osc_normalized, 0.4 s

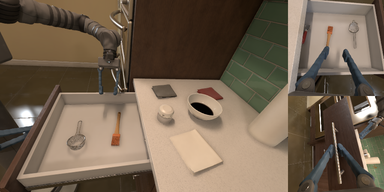R 245 -6 36, 46 84 -28, 32 14 94, 10. L 488 222 153, 16 -54 -83, -97 -25 -2, 50. Camera 714 -274 556, -8 79 -61, 97 20 13

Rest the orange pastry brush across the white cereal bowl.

[0.000, 0.000, 0.000, 0.000, 0.000, 0.000, 1.00, 0.270, -0.104, -0.346, -0.155, -0.009, 0.126, 0.25]
